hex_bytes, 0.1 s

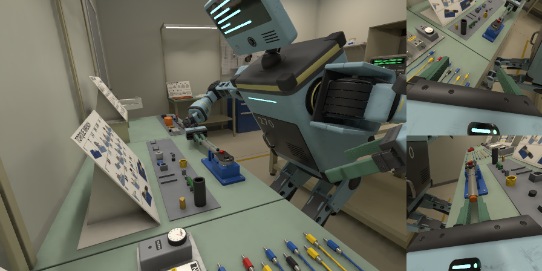R -22 317 957, 33 23 -92, -94 0 -34, 16. L 253 173 352, -57 58 59, 72 0 69, 110. Base. Camera 368, -2 28 96, 100 6 0

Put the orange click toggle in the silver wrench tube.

80080C7FC800800800B76800800800800800800000800800800
